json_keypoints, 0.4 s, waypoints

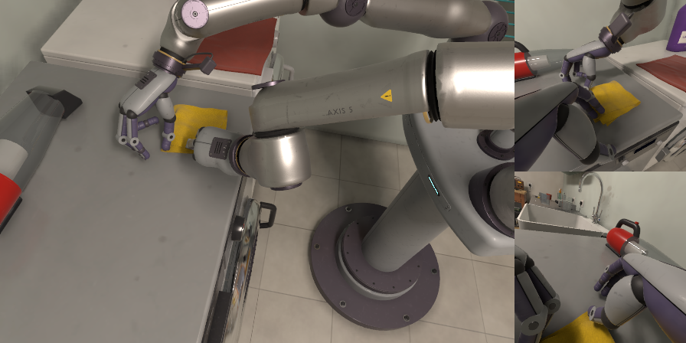R 747 16 20, -3 38 -92, 85 49 17, 29, tips 18 29 136, 25 75 138, 6 75 137, -11 30 88. L 603 30 22, -16 -47 -87, -94 34 -1, 60, tips 16 -13 137, 26 -90 138, 6 -90 138, -11 -31 88. Camera 607 453 574, -9 -55 -83, -100 8 5
{"right": {"points": [751.2, -29.6, 131.4, 726.6, 4.0, 16.2, 768.1, 28.0, 24.7], "thumb": [17.6, 29.4, 136.5], "index": [24.6, 74.5, 137.6], "middle": [5.5, 74.6, 137.5], "ring": [-10.9, 30.4, 88.1]}, "left": {"points": [622.8, 86.6, 126.7, 565.8, 44.2, 22.0, 641.2, 16.6, 22.9], "thumb": [16.5, -13.2, 136.9], "index": [26.0, -89.5, 138.0], "middle": [5.5, -90.5, 138.3], "ring": [-10.9, -30.5, 87.8]}}

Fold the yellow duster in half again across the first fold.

{"right": {"points": [751.0, -28.7, 127.1, 724.8, 3.9, 11.6, 769.6, 29.9, 20.8], "thumb": [15.4, 25.3, 136.8], "index": [24.4, 74.7, 137.6], "middle": [5.5, 74.9, 137.4], "ring": [-10.9, 30.5, 88.3]}, "left": {"points": [620.1, 85.8, 125.7, 562.8, 43.5, 21.1, 637.9, 15.9, 21.7], "thumb": [16.6, -14.1, 136.9], "index": [26.1, -89.7, 138.0], "middle": [5.5, -90.0, 137.6], "ring": [-10.9, -30.5, 87.9]}}
